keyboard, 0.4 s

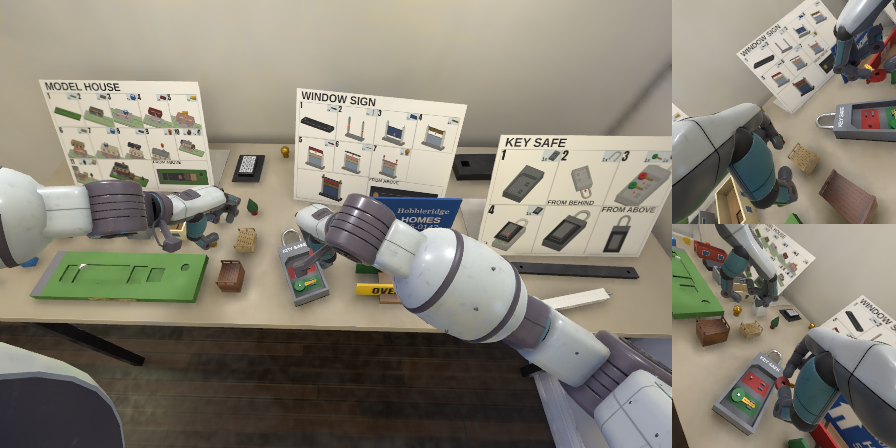R -44 584 346, -2 100 1, -47 -2 88, 7, tips 24 38 134, 26 75 136, 9 56 79. L -268 592 410, 4 100 7, -48 8 -87, 19, tips 24 -30 134, 25 -85 136, 9 -54 92. Base. Head 14 54. Camera 691, 0 81 58, 100 0 0

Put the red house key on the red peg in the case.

R> a43 f52 i1 e17 j1 x7
